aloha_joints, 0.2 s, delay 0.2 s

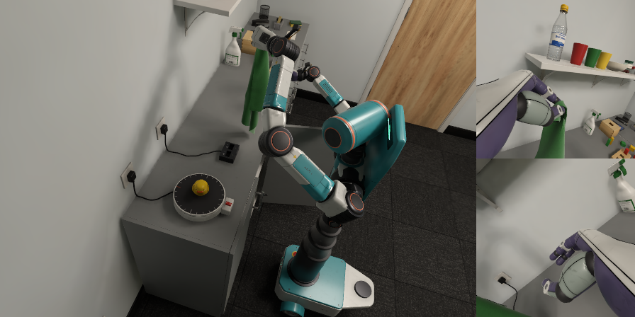R joints -15 61 50 87 119 -56 29, 458 -563 1104, 53 82 -20, 84 -54 0, 35, tips 15 23 122, 23 73 123, 6 73 123, -9 32 78, -19 32 70. L joints 122 -4 -57 67 68 -60 88, 498 -278 1475, 7 -85 -52, -95 10 -29, 0, tips 18 -49 122, 22 -60 122, 5 -43 121, -12 -48 119, -28 -50 106. Torso joints 365. Camera 303 941 2086, 13 -66 -74, -95 -28 9
[2.131, -0.064, -0.997, 1.170, 1.185, -1.055, 1.538, 0.00, 0.018, -0.049, 0.122, 0.022, -0.060, 0.122, 0.005, -0.043, 0.121, -0.012, -0.048, 0.119, -0.028, -0.050, 0.106, -0.266, 1.065, 0.880, 1.518, 2.076, -0.976, 0.505, 0.37, 0.015, 0.023, 0.122, 0.023, 0.073, 0.123, 0.006, 0.073, 0.123, -0.009, 0.032, 0.078, -0.019, 0.032, 0.070, 0.365]

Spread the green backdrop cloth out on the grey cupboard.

[2.131, -0.064, -0.997, 1.171, 1.185, -1.055, 1.538, 0.00, 0.022, -0.088, 0.091, 0.019, -0.032, 0.110, 0.005, -0.035, 0.116, -0.012, -0.048, 0.119, -0.028, -0.050, 0.106, -0.266, 1.065, 0.880, 1.518, 2.075, -0.976, 0.506, 0.37, 0.015, 0.023, 0.122, 0.023, 0.073, 0.123, 0.006, 0.073, 0.122, -0.009, 0.031, 0.078, -0.018, 0.032, 0.070, 0.365]
